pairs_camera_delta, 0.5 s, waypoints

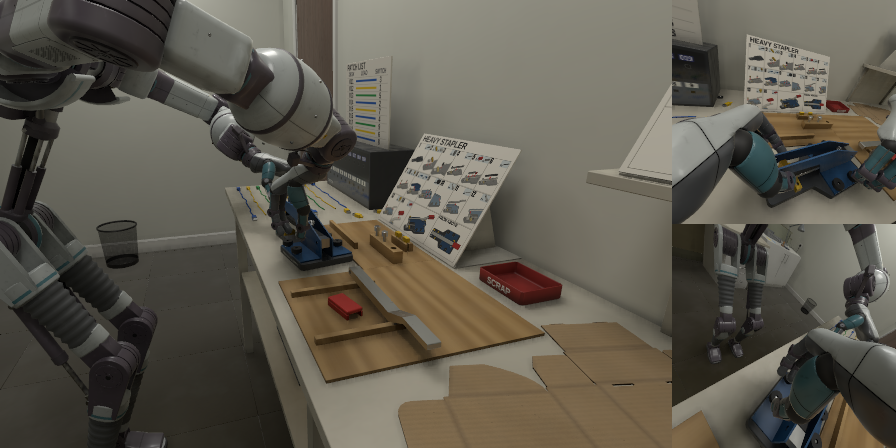R -102 14 975, 3 95 30, -71 -19 68, 39, tips 22 28 153, 33 87 155, 9 88 154. L -137 -67 1165, 21 88 -43, -95 9 -29, 17, tips 21 -32 153, 23 -84 155, 9 -55 93. Camera 385, 0 -96 -30

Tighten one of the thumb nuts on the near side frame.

R: position x=+8 y=+20 z=+9 grip=-3 thumb thumb_x=+0 thumb_y=+2 thumb_z=+0 index index_x=+0 index_y=-1 index_z=+0 middle middle_x=+0 middle_y=-2 middle_z=+0 | L: position x=+0 y=+0 z=+0 thumb thumb_x=+0 thumb_y=+0 thumb_z=+0 index index_x=+0 index_y=+0 index_z=+0 middle middle_x=+0 middle_y=+0 middle_z=+0
